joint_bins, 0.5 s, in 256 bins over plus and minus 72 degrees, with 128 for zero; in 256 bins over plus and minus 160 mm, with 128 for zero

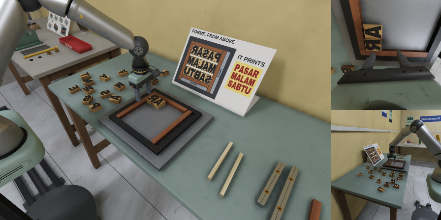R joints -4 40 -34 95 27 53 42, 558 -188 75, 1 0 -100, -99 -12 -1, 62. Torso joints 486. Base. Camera 113 -730 587, 55 51 -66, 67 -74 -1

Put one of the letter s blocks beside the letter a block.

106 108 128 161 121 111 122 143 128 128 128 128
